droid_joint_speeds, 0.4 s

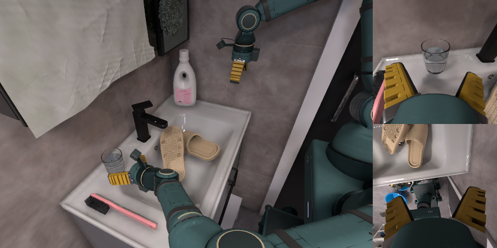R joints -2 14 6 106 -24 65 18, 490 -204 278, 0 0 -100, 0 -100 0, 87. L joints 42 69 46 94 -8 -35 108, 755 200 63, 94 -17 -29, -22 -96 -16, 86. Torso joints 106. Camera 363 525 613, 34 -71 -62, -91 -42 -2

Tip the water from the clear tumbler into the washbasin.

[0.00, 0.00, 0.00, 0.00, 0.00, 0.00, 0.00, 0.00, 0.11, 0.22, 0.22, -0.08, -0.18, 0.00, 0.21, 0.02, 0.000]
